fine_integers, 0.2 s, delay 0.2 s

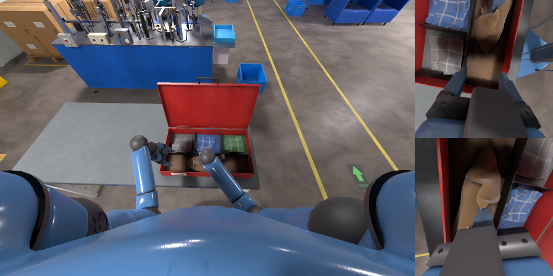R 430 18 866, 29 8 -95, 89 33 30, 2. L 427 214 926, 8 -42 -90, -100 2 -10, 75. Base. Head 0 58. Camera 99 0 1671, 53 0 -85, 0 -100 0
42977,1809,86556,16750,23958,3502,246,42718,21442,92578,19774,-20546,5378,7456,0,0,0,-11,10128

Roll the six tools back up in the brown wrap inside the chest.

42182,1883,87294,16833,25419,2250,64,42735,21454,92569,19773,-20544,5377,7456,2,6,1,-1,10127
